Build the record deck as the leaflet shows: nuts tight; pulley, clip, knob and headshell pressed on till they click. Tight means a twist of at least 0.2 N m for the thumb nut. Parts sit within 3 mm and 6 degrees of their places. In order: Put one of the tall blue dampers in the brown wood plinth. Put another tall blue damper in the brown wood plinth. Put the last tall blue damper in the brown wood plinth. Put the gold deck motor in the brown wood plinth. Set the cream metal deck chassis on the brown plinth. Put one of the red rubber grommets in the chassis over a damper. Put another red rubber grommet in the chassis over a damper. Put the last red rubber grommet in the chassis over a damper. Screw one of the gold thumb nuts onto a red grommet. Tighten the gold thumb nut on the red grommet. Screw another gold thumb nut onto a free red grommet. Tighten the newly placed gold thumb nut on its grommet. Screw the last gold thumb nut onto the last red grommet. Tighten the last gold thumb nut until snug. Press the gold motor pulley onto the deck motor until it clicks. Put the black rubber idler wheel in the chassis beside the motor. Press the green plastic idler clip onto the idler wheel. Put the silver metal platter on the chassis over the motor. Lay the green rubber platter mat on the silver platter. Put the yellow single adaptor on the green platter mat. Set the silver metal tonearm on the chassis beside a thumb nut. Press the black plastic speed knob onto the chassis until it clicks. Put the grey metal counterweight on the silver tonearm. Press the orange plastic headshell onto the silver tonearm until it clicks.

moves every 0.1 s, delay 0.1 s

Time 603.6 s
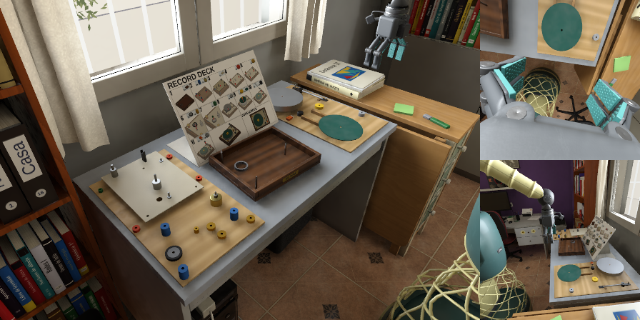C538 R614604516500600500581500559112e699485457

hold
B502500504
B507500514
B513500527
R497501500 B520501539
B525501550
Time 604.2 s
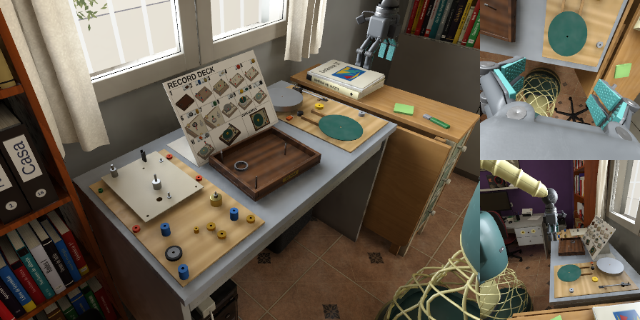C538 R599604514500600500576500565112e689485462

B530502559
B534502567
B536502570
R499500499 B537503573
B537503573
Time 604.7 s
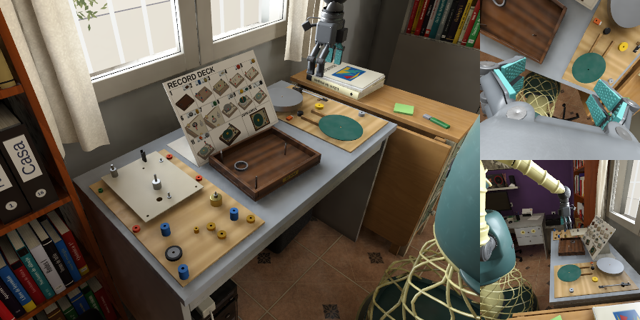C538 R559604503500600500559500580112e662485472

B536502568
B533502563
B529502557
B524501546
B518501534
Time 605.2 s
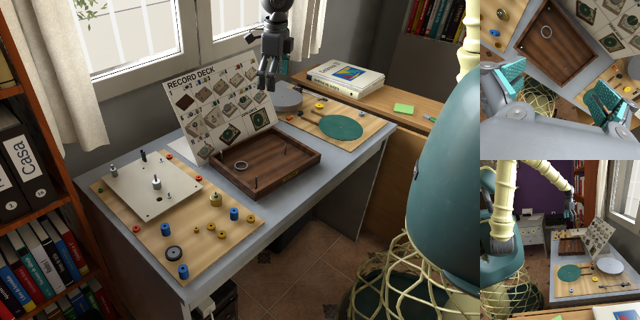C538 R516604479500600500537500593112e620485475

R502499501 B511501523
R502499501
R502499501
hold
hold
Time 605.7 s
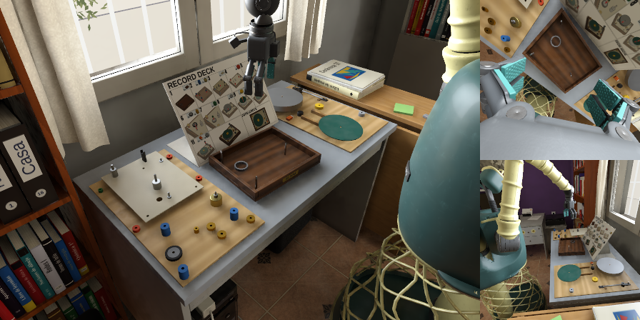C538 R512604475500600500533500594112e615485475

hold
hold
hold
hold
hold
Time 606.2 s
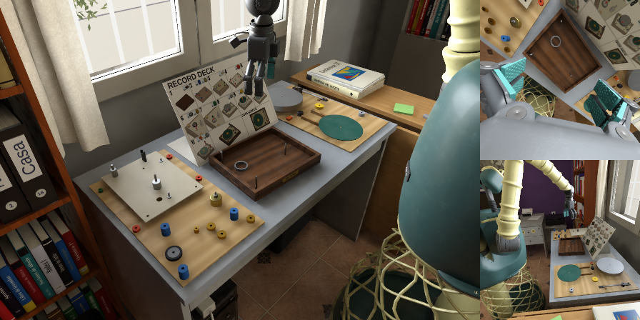C538 R511604475500600500533500594112e615485475

hold
R499502498
R497506495501500499500e493503502
R495511491501500498500e488505505
R494515488502499498500e484506506
R493518485502499498500e480508507
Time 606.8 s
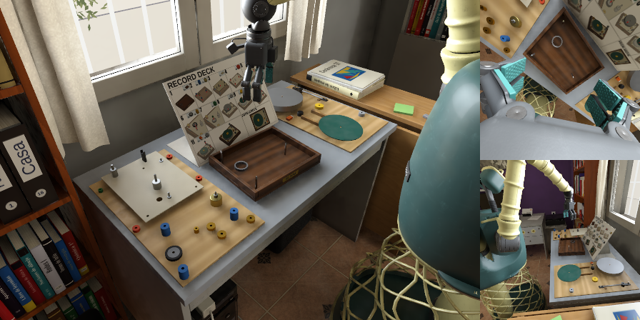C538 R510609471502600502532497595112e610487477

R491521481502499498500e476510508
R490524477502499498500e473513510
R490526474502499498500e470516511
R490527472502499498500e469518512
R489528469501499499500e468519512
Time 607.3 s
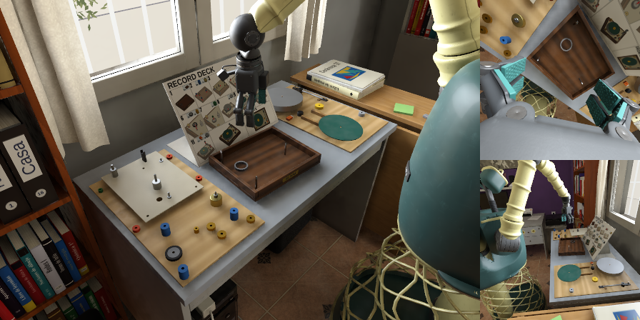C538 R505621460506600506530492595112e598493480

R489528467500499500500e468521513
R490527466500499501500e468522513
R491525465e469524513
R492523465499500502500e471525512
R492521465498500502500e473524512
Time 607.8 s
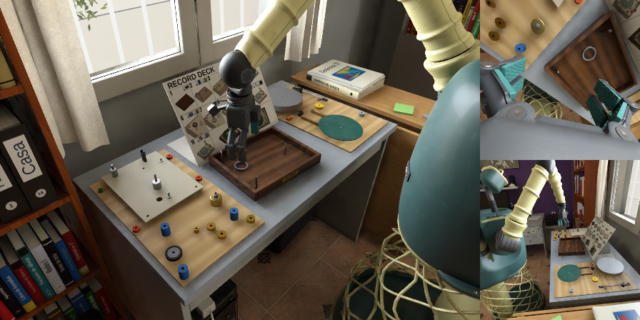C538 R499636441506600507529491595112e580505486

R493518467497500503500e474524511
R494516469497501503500e477523511
R495513472497501502500e480522509
R495510475497501502500e484519507
R496508479497501502500e487516507
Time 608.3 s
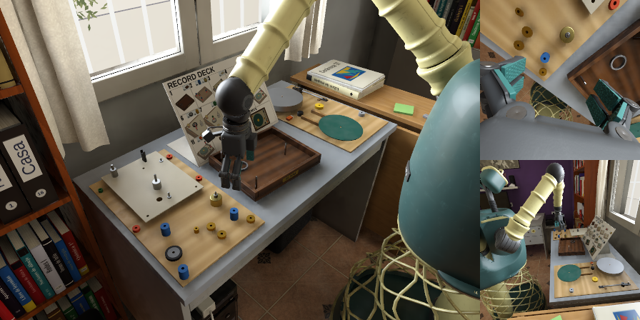C538 R495645424503600503531496595112e566518491

R497506484497500502500e490512506
R498504489498500502500e493508505
R499502494e496505503
hold
hold
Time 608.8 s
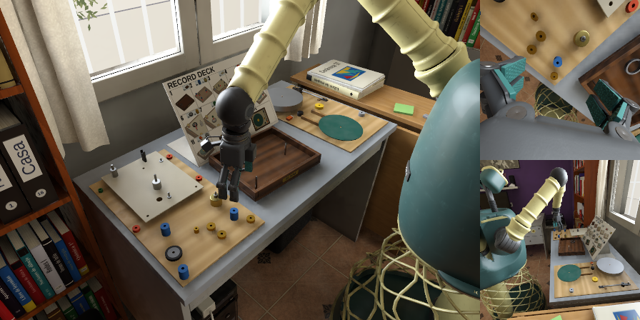C538 R494647418500600500531500595112e561524493

hold
R500509500499501500460
R500518501499501500460
R500520501500500500460
R501515500500500500460
R501509499500500500463
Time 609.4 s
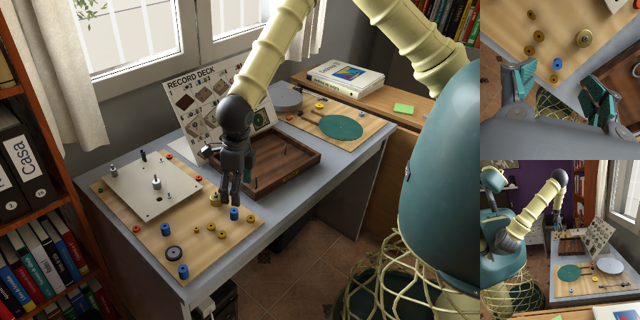C538 R494654418500600499532501595062e558526492

hold
R500501500
hold
hold
R499504499e497504500
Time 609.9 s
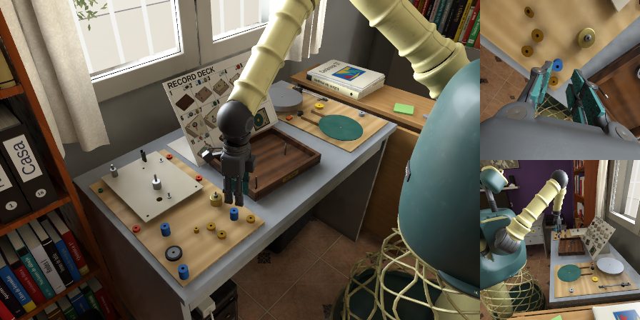C538 R494656418500600499532501595036e558527492

R498509498e494507499
R498511498e493507496
R498511498e494506495
R498511498e494506495
R498511498e494506496
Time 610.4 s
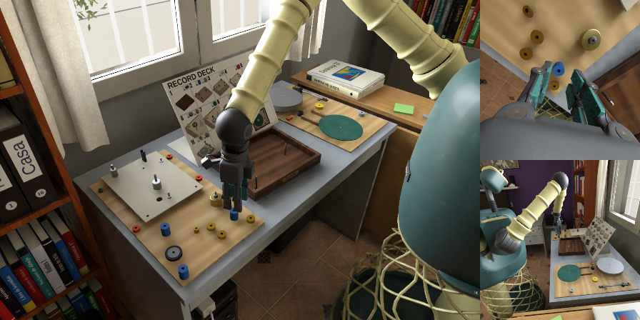C538 R493661417500600499532501595036e554530490

R498512498e493507496
R498513499
R499511500
R500509500
hold
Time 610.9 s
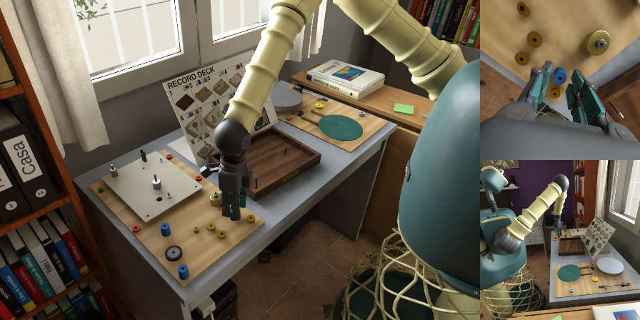C538 R492667416500600499532501595036e552533489

hold
R500500499500500500464
hold
hold
hold
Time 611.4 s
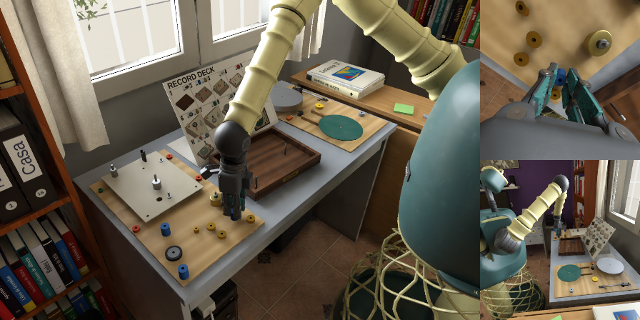C538 R492668416500600499532501595019e551533488

R501499500
R501494500
R501489500
R500483500
R499480501e508493506
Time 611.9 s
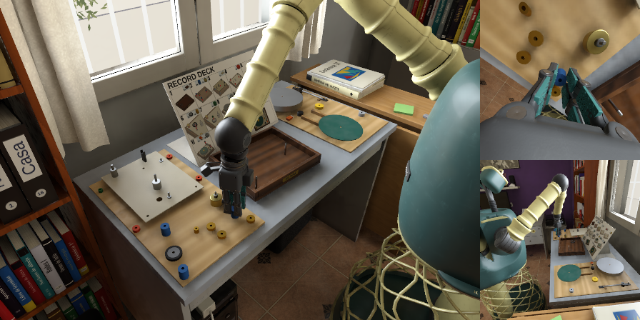C538 R493665416500600499532501595019e552532488

R500483501e506495506
R500489501e504497504
R500495500e502498501
hold
hold
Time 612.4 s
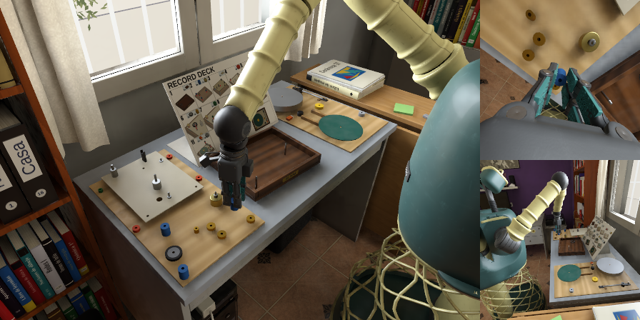C538 R493658417500600499532501595019e555529491

R505497508
R511493517
R517488529e519489526
R522485538e526487534
R525486542e530487536
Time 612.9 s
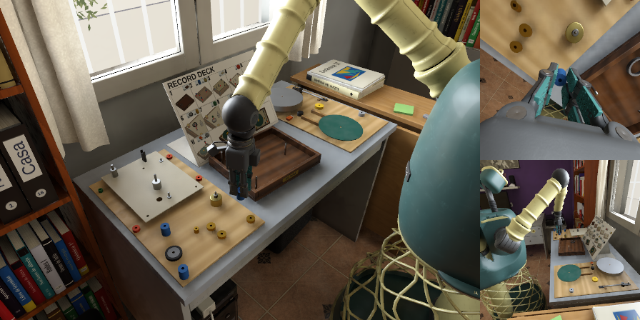C538 R499654429499600499532501595019e564524501

R527487543e532488536
R527490544e532490536
R527493545e533493535
R528496544e534495534
R529497544e535497534
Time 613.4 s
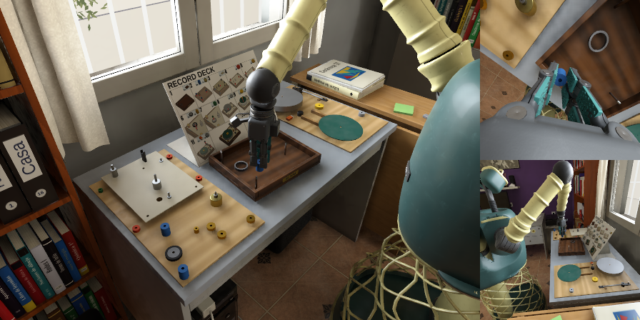C538 R515649453499600499532501595019e583519521

R528498544e535498533
R527499544e536500532
R527498543e538502532
R527497543e540503531
R526499541e538504528
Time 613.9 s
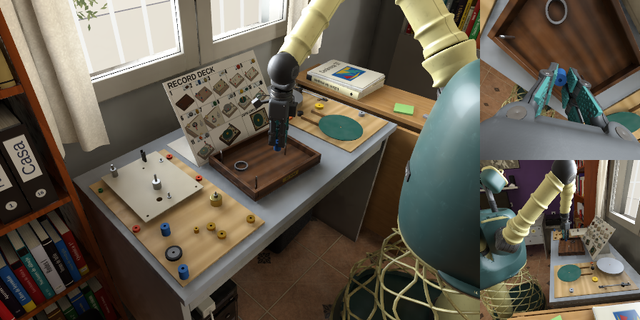C538 R528648475500600499532501595019e600519537

R522502536e533506523
R513507522e517505513
R505510509e501504504
R501507502
R500503500
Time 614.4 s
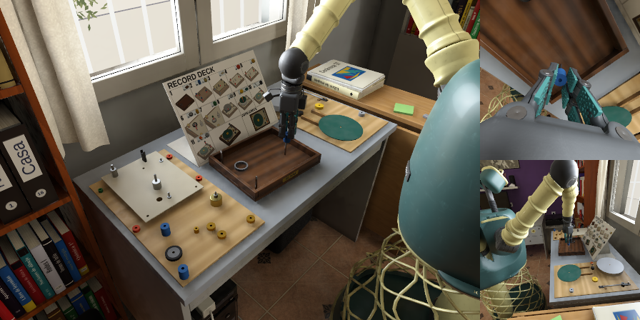C538 R536651487500600499532501595019e613522548

hold
hold
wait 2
R499500500
R498501500
R499502500
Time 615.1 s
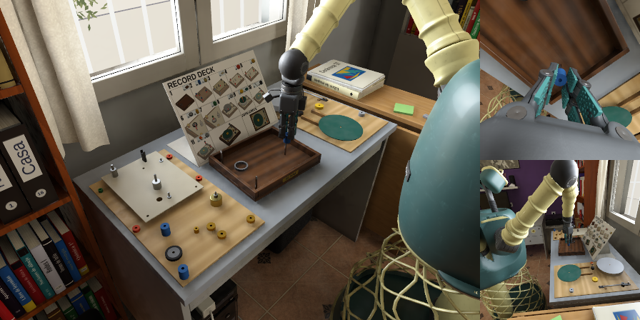C538 R536651488500600499532501595019e612522547

R500502500
R500502500
R500503500
R500505500
R500506500
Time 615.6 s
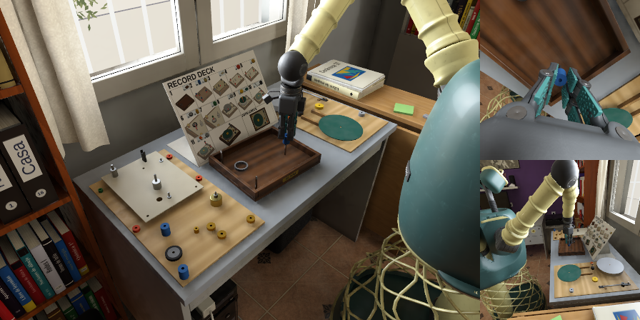C538 R536653488500600499532501595019e611523547

hold
hold
hold
R500508500
R501517500e490507502
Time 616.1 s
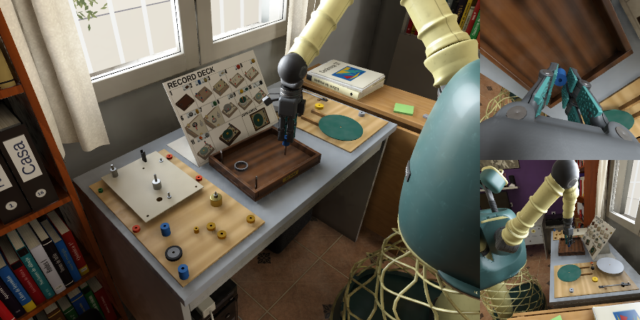C538 R536654488500600499532501595019e610523547

R501522500
R501521500
R501516500
R501511500500500500500
R501506500
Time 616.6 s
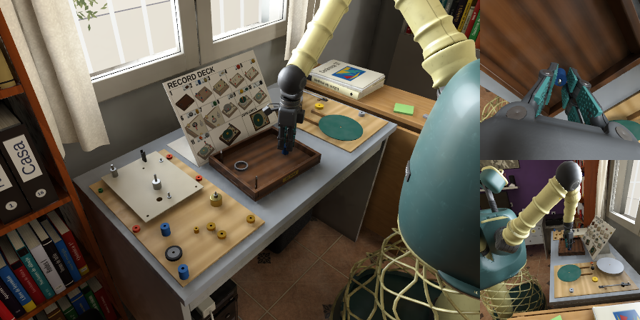C538 R536664488499600499532501595019e604526547

hold
hold
hold
R501500500500500500515
R501500500500500500512
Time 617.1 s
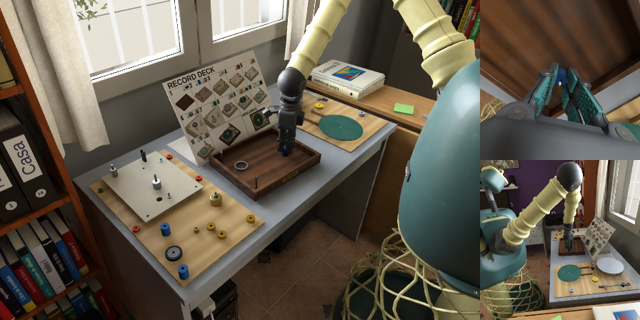C538 R536666488499600499532502595019e603526547

hold
hold
R500494500
R500485499
R495477494e509494499
